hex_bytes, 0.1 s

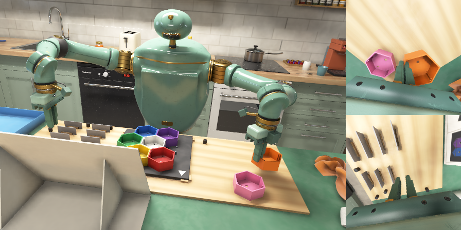R -407 415 765, 1 100 0, -13 0 -99, 14. L 308 445 655, 0 100 0, 87 0 49, 2. Base. Camera 531, 3 42 91, 100 -6 0

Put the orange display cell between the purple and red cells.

800800800800800800DF78AE7A07D07FD7FA62BFFF800800800
